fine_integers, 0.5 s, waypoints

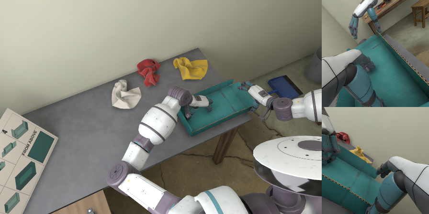R 662 -274 806, 38 6 -92, 92 13 38, 119, tips 21 -14 152, 30 130 153, 6 130 155. L 680 -7 763, 0 0 -100, -15 99 0, 111, tips 22 7 153, 30 -124 155, 6 -123 154. Base. Camera 47 354 2007, 51 -12 -85, -29 -96 -4
66195,-27430,80588,18723,21568,4283,11900,2107,-1364,15182,3003,12954,15343,562,13033,15488,68007,-688,76309,2304,-31325,-17,11062,2152,747,15329,2967,-12366,15465,575,-12345,15435,0,0,0

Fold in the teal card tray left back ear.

66198,-27431,80583,18724,21568,4282,11900,2116,-1380,15214,2995,12928,15356,568,13056,15485,68002,-644,75106,2299,-31337,17,11081,2167,756,15327,2962,-12390,15434,573,-12350,15444,-3,-7,0
